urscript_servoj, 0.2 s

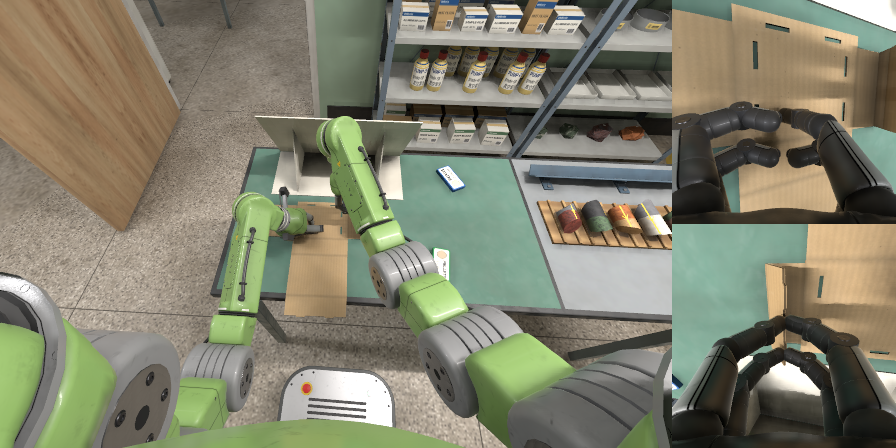R joints -25 31 19 56 115 141 55, 575 -11 931, 2 -18 -98, -5 98 -18, 0, tips 18 -4 147, 18 7 147, -18 6 145, -18 -6 146. L joints 1 -23 51 74 49 -93 122, 528 116 877, 39 -35 -85, 1 -92 38, 0, tips 0 1 147, 18 -11 108, -18 -11 108, -18 11 108. Torso joints 764. Base. Head 4 58. Camera 96 7 1597, 53 4 -85, 7 -100 0
servoj([-0.4371, 0.5473, 0.3264, 0.9816, 2.0125, 2.4539, 0.9544]) # right
rq_move(255) # right
set_thumb([0.018, -0.004, 0.147]) # right
set_index([0.018, 0.007, 0.147]) # right
set_middle([-0.018, 0.006, 0.145]) # right
set_ring([-0.018, -0.006, 0.146]) # right
servoj([0.0133, -0.4034, 0.8877, 1.2887, 0.8553, -1.6255, 2.1323]) # left
rq_move(255) # left
set_thumb([0.000, 0.001, 0.147]) # left
set_index([0.018, -0.011, 0.108]) # left
set_middle([-0.018, -0.011, 0.108]) # left
set_ring([-0.018, 0.011, 0.108]) # left
set_torso([0.764])
set_base([0.000, 0.000, 0.0000])
set_head([0.0710, 1.0136])

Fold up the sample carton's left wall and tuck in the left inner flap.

servoj([-0.4440, 0.5804, 0.2942, 0.9377, 1.9972, 2.4334, 0.9797]) # right
set_thumb([0.018, 0.004, 0.143]) # right
set_index([0.018, -0.004, 0.142]) # right
set_middle([-0.018, -0.005, 0.142]) # right
set_ring([-0.018, 0.004, 0.142]) # right
servoj([0.0089, -0.3948, 0.8740, 1.2728, 0.8438, -1.6187, 2.1290]) # left
set_thumb([-0.001, -0.003, 0.145]) # left
set_torso([0.763])
set_base([0.000, 0.000, -0.0002])
